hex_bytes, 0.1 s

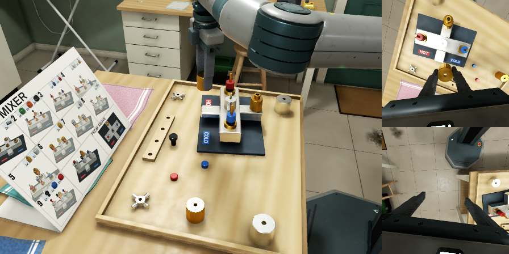R 379 423 1233, 0 100 0, -42 0 -91, 128. L 38 497 835, -1 100 0, 33 0 -94, 45. Base. Camera 687, 0 63 78, 100 0 0

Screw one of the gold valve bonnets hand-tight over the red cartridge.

80080080080080080000093F7817D07EE7F766FB87800800800
